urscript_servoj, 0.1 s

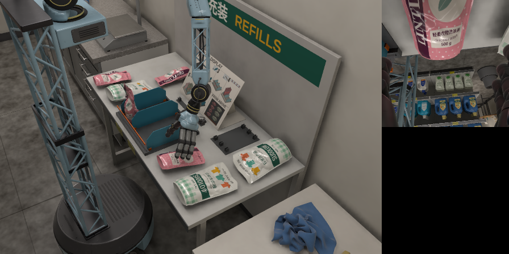R joints 26 84 -23 99 17 26 52, 301 -404 136, -50 1 -86, -20 -97 11, 152, tips 0 -92 176, 30 89 178, 0 89 178, -30 89 178. Torso joints 987. Camera -361 -1431 1301, 44 61 -66, 81 -59 0
servoj([0.4464, 1.4668, -0.4100, 1.7213, 0.3014, 0.4473, 0.9083])
rq_move(0)
set_thumb([0.000, -0.092, 0.176])
set_index([0.030, 0.089, 0.178])
set_middle([0.000, 0.089, 0.178])
set_ring([-0.030, 0.089, 0.178])
set_torso([0.987])

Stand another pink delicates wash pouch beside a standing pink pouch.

servoj([0.4464, 1.4956, -0.4058, 1.6920, 0.3061, 0.4492, 0.9161])
rq_move(18)
set_thumb([0.000, -0.083, 0.176])
set_index([0.030, 0.084, 0.178])
set_middle([0.000, 0.080, 0.178])
set_ring([-0.030, 0.084, 0.178])
